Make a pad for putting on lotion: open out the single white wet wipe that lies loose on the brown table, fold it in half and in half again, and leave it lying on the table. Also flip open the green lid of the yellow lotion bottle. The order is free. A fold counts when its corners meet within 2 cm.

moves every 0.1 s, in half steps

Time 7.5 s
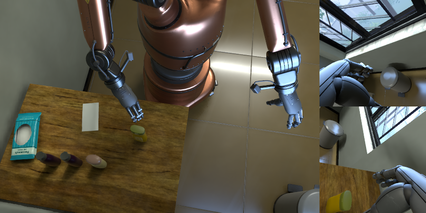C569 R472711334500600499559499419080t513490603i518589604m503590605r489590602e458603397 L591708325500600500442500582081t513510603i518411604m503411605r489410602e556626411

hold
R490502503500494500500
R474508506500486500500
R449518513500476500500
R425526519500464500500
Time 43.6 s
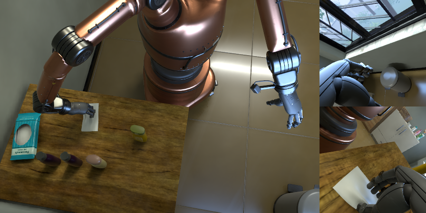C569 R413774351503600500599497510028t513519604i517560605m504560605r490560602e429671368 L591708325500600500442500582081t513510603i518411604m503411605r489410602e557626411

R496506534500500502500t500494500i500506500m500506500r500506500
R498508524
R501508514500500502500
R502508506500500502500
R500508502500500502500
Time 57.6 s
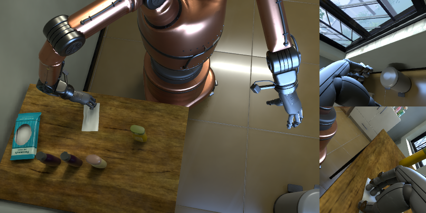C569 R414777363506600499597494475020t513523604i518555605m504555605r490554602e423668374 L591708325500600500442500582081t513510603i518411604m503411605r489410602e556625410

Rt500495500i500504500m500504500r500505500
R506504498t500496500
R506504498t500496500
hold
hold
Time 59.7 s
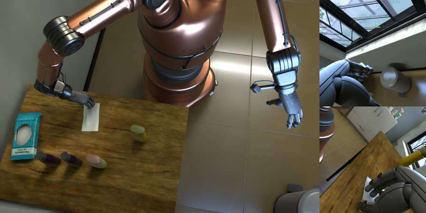C569 R413777363510599497596490475016t513524604i518552605m503553605r490548602e422670376 L591708325500600500442500582081t513510603i518411604m503411605r489410602e556625410

Rm501499500
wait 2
R500498500i500499500
R502496500i500499500r500501500
R504496500500500502500t500501500i500501500m500501500r500504500
R506500500i500502500m500502500r500507500
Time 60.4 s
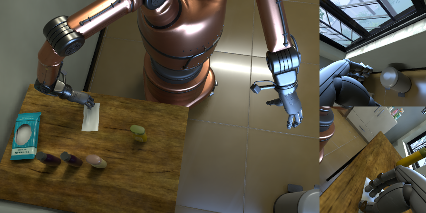C569 R413776363510600497596490475016t512523604i518552605m504552605r490548602e422669375 L591708325500600500442500582081t513510603i518411604m503411605r489410602e556625410

R504504498
R502508500502500502500i500502500m500502500
R500506500502500506500i500501500
R502506500501500508500t500497501i500503500m500503500r500503500
R506504500502500506500t500496501i500502500
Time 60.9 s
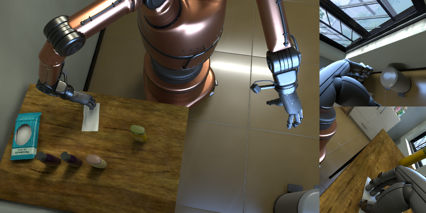C569 R414777363505600498597495475017t513525604i518555605m504555605r490555602e423668374 L591708325500600500442500582081t513510603i518411604m503411605r489410602e556625410

R506504498502500504500t500494501i500503500m500503500r500504500
R506504498t500494501m500502500
R506504498t500492501i500504500m500503500r500503500
R506504500i500503500
R506506500500500500500t500494500
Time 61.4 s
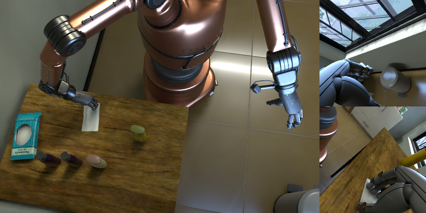C569 R415777362503600499597497475027t512519605i518559605m504559605r490560602e424666373 L591708325500600500442500582081t513510603i518411604m503411605r489410602e556625410

Rt500495500m500501500
hold
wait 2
R500504500500500500500t501497501
R500506500500500502500t501495501i500502500m500502500r500502500
R502506500
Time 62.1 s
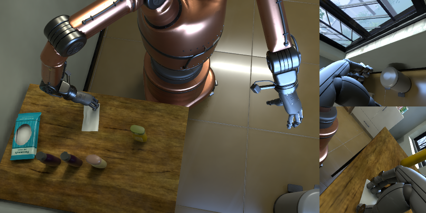C569 R416777362502600499597498475030t512517604i518560605m504560605r490560602e425666373 L591708325500600500442500582081t513510603i518411604m503411605r489410602e556625410

R504506500t501493500i500504500m500504500r500504500
R504506498i500504500m500504500
R504506498t501494500m500504500
R504504500i500503500
Rm500503501
